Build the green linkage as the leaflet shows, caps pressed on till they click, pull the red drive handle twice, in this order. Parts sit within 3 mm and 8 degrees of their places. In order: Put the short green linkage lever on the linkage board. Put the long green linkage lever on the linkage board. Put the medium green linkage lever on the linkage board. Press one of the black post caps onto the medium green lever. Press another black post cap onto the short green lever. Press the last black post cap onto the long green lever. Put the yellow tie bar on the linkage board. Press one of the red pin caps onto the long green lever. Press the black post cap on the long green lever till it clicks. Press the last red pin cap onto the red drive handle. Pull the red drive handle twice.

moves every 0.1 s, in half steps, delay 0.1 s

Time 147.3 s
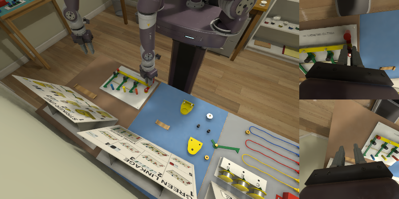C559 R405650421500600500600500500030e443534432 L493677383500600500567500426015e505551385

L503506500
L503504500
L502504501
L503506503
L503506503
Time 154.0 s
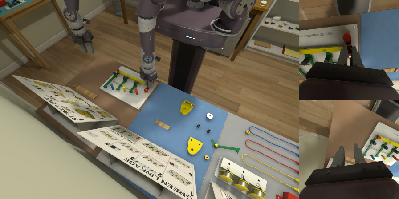C559 R405650421500600500600500500030e442535432 L493680382500600500567500426015e505554384

L506498502
L506496502
L505494504
hold
hold
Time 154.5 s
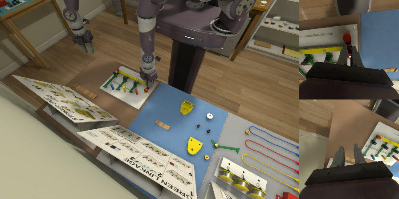C559 R405650421500600500600500500030e443534432 L493680382500600500567500426015e505553385

hold
hold
L503496500
L503492500
L500490500
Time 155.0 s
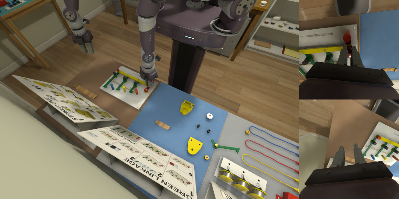C559 R405650421500600500600500500030e443534432 L493679382500600500567500426015e505553385

L500490500
L501492498
L503492500
hold
hold
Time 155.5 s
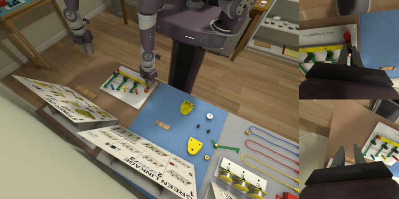C559 R405650421500600500600500500030e443534432 L493677382500600500567500426015e505551385

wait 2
L501500498
L501502498
L502502501
L502502501
L502504501
L502506501
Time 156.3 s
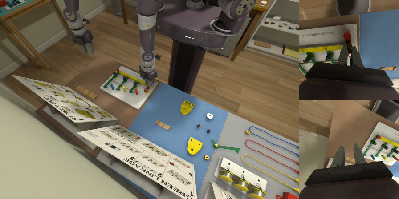C559 R405650421500600500600500500030e443534432 L493678382500600500567500426015e505551385

L503506500
L503504500
L502504501
L502504501
L503504500
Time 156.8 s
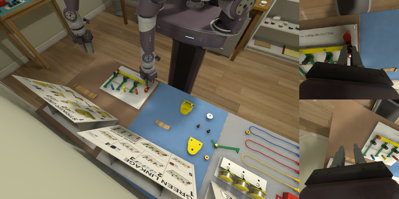C559 R405650421500600500600500500030e443534432 L493680382500600500567500426015e505553385

L503504500
L503504500
L503508500
L503510500
L503512500
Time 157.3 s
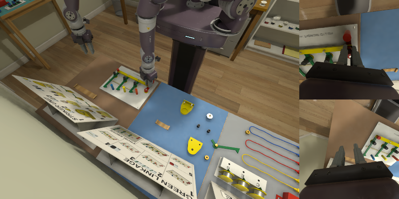C559 R405650421500600500600500500030e443534432 L493680382500600500567500426015e505554384

L503514500
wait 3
L503512500
L503508500
L503506500
L503504500
L503502500
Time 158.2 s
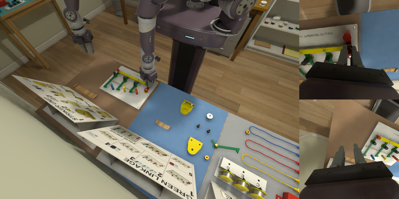C559 R405650421500600500600500500030e442535432 L493680382500600500567500426015e505554384

hold
hold
L502500501
L502498501
hold
L502496501
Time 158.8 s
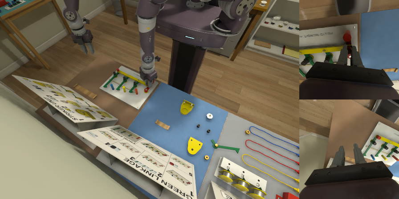C559 R405650421500600500600500500030e443534432 L493680382500600500567500426015e505554384

hold
hold
L502498501
L502500501
hold
hold
L502500501500500500515
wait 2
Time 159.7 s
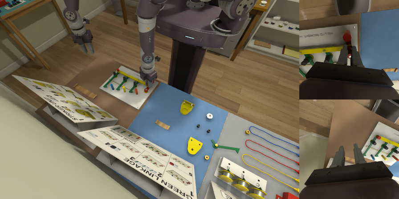C559 R405650421500600500600500500030e443534432 L493680382500600500567500426029e505554385

hold
hold
hold
R508498499 L503496500
R517500498 L503492500
R529502496 L504484501
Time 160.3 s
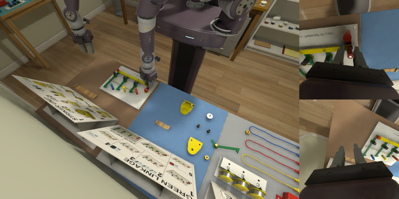C559 R405650421500600500600500500030e443534432 L493680382500600500567500426030e505554385

R542504493 L504478501
R557506491 L502470501
R570512485 L503464503
R578518484 L508460506500496500500
R582524485 L508458512500490500500
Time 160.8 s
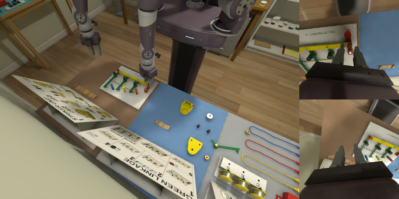C559 R420653418500600500600500500030e449532428 L493672383500600500567500426030e507545385

R581534484 L515468520500482500500
R575544485 L521480528500476500500
R561550489 L521492531500476500500
R546554492e504546477 L520500529500478500500e498498512
R529550493500500500500e506548487 L515504523500480500500e495500509
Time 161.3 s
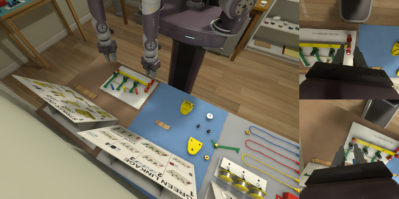C559 R438663414500600500600500500030e451537422 L497666388500600500579500438030e509540390

R517540496e506542492 L510506516500486500500e493506512
R508526499 L506508508500492500500
R506516499e504518501 L505506504500496500500e496506499
R503506500e506510502
hold
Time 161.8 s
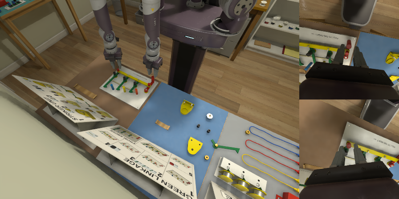C559 R442673413501600500600499500030e453547419 L499668392500600500586500448030e507541393

hold
hold
R502494501 L502502501
R502486501 L504504501
R499472502 L504506501
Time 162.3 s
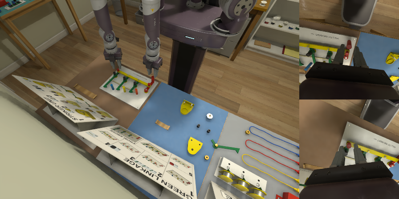C559 R442673413500600500600500500030e453547420 L499669392500600500585500448030e507542393

R493458505 L503510500
R479448506 L502516501
R465442507 L502520501
R447446510 L500522500
R432452513 L501522498
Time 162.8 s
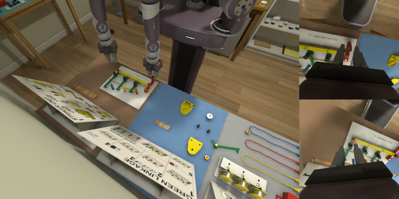C559 R434659415500600500600500500030e454535426 L499674392500600500585500448030e506547393

R422460516 L503518500
R419470516 L503514500
R423476514 L502510501
R432482513 L502504501
R446486512
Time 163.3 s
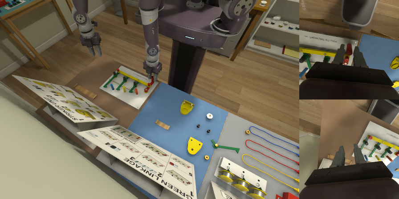C559 R414651419501600500600499500030e449534430 L499678392500600500585500448030e504551392

R457490511 L504500501
R472494508
R485494506
R493496502 L502498501
hold
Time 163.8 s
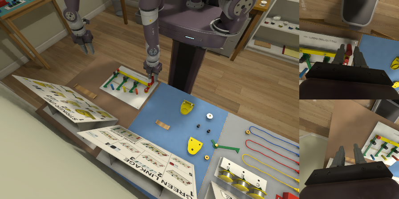C559 R405650421501600500600499500030e444536432 L499678392500600500585500448030e504551392

hold
hold
L503498500500500500496
hold
L502500501500500500496
L502500501
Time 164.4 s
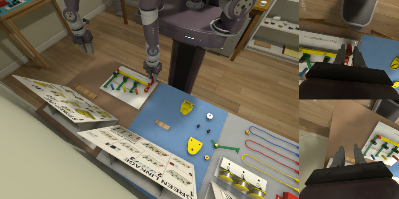C559 R405650421500600500600500500030e444536432 L499678392500600500585500448022e504551392

L503498500499500502496
hold
L502498501500500500496
hold
hold
hold
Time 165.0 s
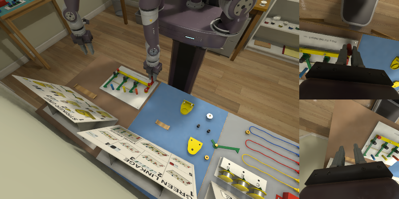C559 R405650421500600500600500500030e444536432 L499678392500600500585500448017e504551393

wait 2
L500498503500498500500
L499498502500496500500
L497498503502494501500
L496498505502490501500
L493498505500488500500
L492498506500486500500
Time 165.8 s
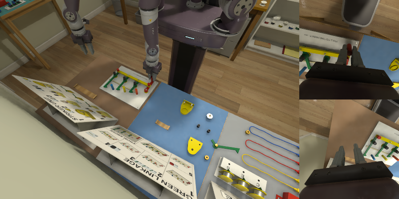C559 R405650421500600500600500500030e444536432 L498678392500600500588500453017e504551393

L491498505500486500500
L491498505500484500500
L491498505500484503500
L491498505500486503500
L492498504500488500500
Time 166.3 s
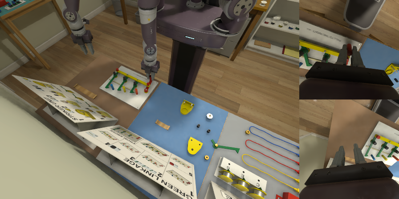C559 R405650421500600500600500500030e444536432 L496678394500600500594500466017e504551394

L493498502500490500500
L493498502499492502500
L493498502499492502500
L493498502499494502500
L496498502499496502500
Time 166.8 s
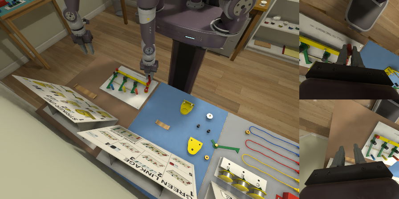C559 R405650421500600500600500500030e444536432 L494678394500600500597500476017e504551395

L496498502
Le509502502
Le509502502
Le509502502
hold
hold
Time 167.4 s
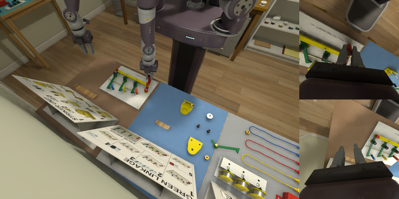C559 R405650421500600500600500500030e444536432 L494678394500600500597500477017e503551395

L495498503499498502500
hold
L493498502499496502500
L492498504
L492498504500498503500
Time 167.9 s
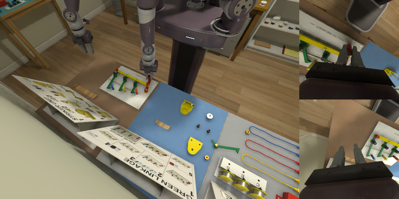C559 R405650421500600500600500500030e444536432 L494678394501600500598499479017e503551395

hold
hold
L493498502499502502500
L496498502499504502500
L499498502500508503500
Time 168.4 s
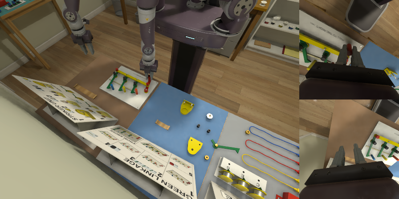C559 R405650421500600500600500500030e444536432 L494678394501600500598499478018e503551395

L500498500500510503500
L506498499500514500500
L510498498500516500500
L511498496500518500500
L512498495500518500500
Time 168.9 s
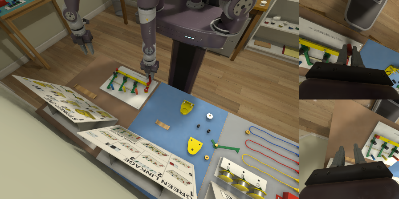C559 R405650421500600500600500500030e444536432 L495678394500600500594500467017e504551394

L511498493499518502500
L509498495499516502500
L508498496499514502500
L507498495500512500500
L507498495500510500500
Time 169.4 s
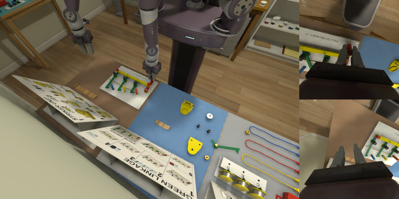C559 R405650421500600500600500500030e444536432 L498678392500600500588500453017e504551393

L505498497499508502500
L504498498499506502500
L503498500500504500500
hold
hold
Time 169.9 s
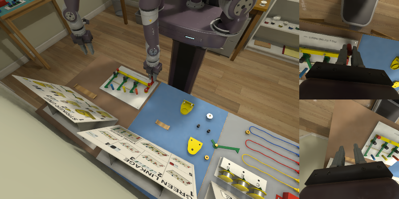C559 R405650421500600500600500500030e444536432 L499678392500600500585500448017e504551392

L500498500500498500500
L499498502500496500500
L496498502499494502500
L495500503499492502500
L493498505500488500500
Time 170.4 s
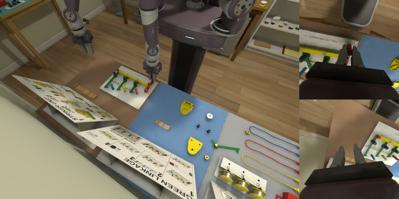C559 R405650421500600500600500500030e444536432 L499678392500600500587500451017e504551393

L492498504502486501500
L491498505502486501500
L489498504502484501500
L489498504502484501500
L489500504500486503500
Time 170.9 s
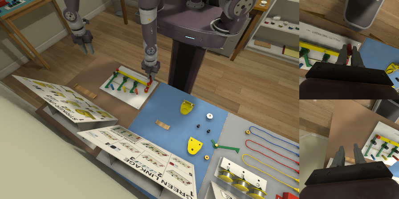C559 R405650421500600500600500500030e444536432 L496678393500600500593500464017e504551394

L490500502500488503500
L492500504500490500500
L493498502500492500500
L494498501499494502500
L494498501499494502500
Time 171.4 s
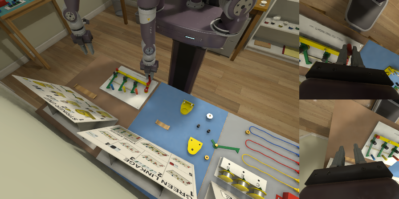C559 R405650421500600500600500500030e444536432 L494678394500600500597500474017e504551395

L496498502
L497498500499498502500
hold
hold
L499498502499502502500
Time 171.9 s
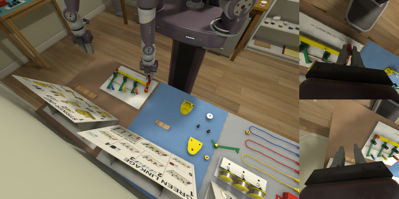C559 R405650421500600500600500500030e444536432 L494678394500600500597500476017e504551395

L500498500499504502500
L503498500499508502500
L504498498499510502500
L507498498499512502500
L507498498499514502500
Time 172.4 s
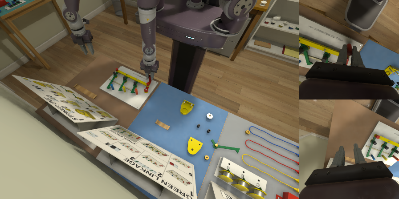C559 R405650421500600500600500500030e444536432 L495678394500600500595500470017e504551394

L508498496500514500500
L509498495500516500500
L509498495500516500500
L508498496500514500500
L508498496499512502500
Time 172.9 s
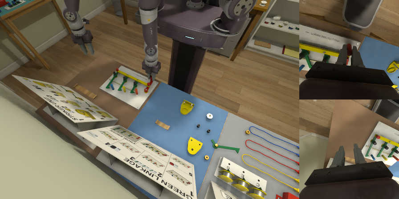C559 R405650421500600500600500500030e444536432 L498678393500600500590500456017e504551393

L508498496499512502500
L505498497500510500500
L504498498500506500500
L504498498500506500500
L504498498
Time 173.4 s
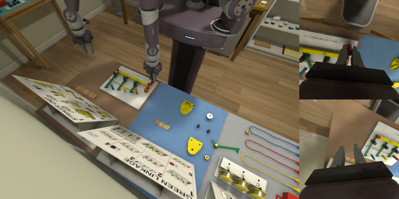C559 R405650421500600500600500500030e444536432 L499678392500600500586500449017e505551392

hold
hold
hold
L503498500500502500518
hold
hold
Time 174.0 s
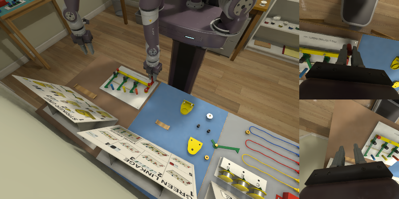C559 R405650421500600500600500500030e444536432 L499678392500600500585500447029e505551392

hold
hold
hold
L503492500
L501484498
L503472497
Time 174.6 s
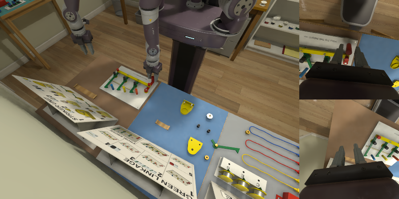C559 R405650421500600500600500500030e444536432 L499676392500600500585500447035e505549392

L504462493
L503450481
L504442467
L513444451
L524450437
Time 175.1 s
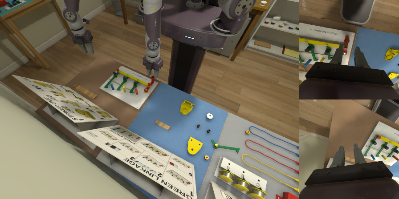C559 R405650421500600500600500500030e444536432 L500663384500600500585500447035e511536386

L530458429
L533464429
L538468430
L543472429
L548476430
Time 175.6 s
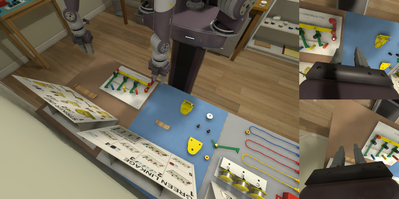C559 R405650421500600500600500500030e444536432 L508654367500600500585500447035e520529374

L551478433
L552476431
L552476431
L548480439
L545482446
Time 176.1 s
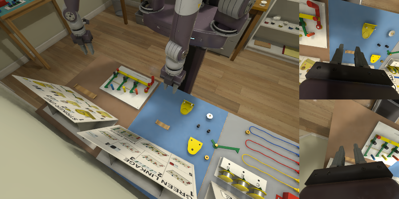C559 R405650421500600500600500500030e444536432 L522647347500600501585501447035e536522358

L538484454
L532488464
L524492478
L514496486
L506498492
